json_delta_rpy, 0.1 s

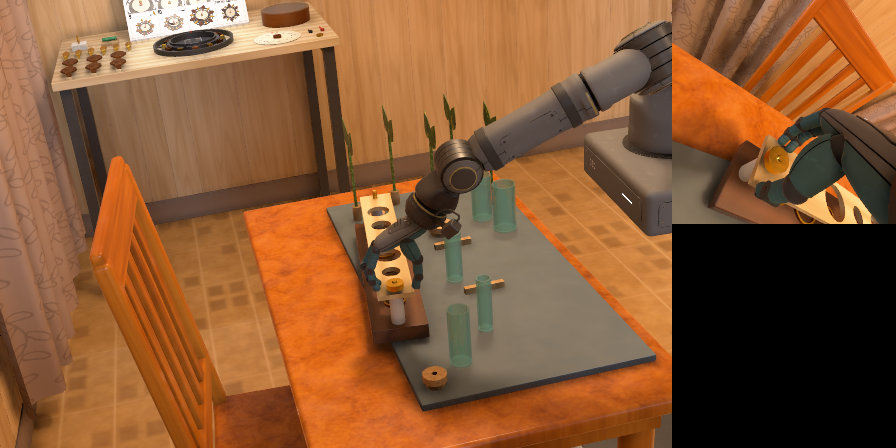R 582 197 109, 0 0 -100, 96 -28 0, 48, tips 12 9 104, 18 69 105, 3 70 105. Base. Camera 752 1483 845, -6 -90 -43, -99 12 -11

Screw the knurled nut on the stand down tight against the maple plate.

{"arm": {"position": {"x": -0.1, "y": -0.4, "z": -0.5}, "rotation": {"roll": 0.1, "pitch": 0.4, "yaw": 6.0}}}
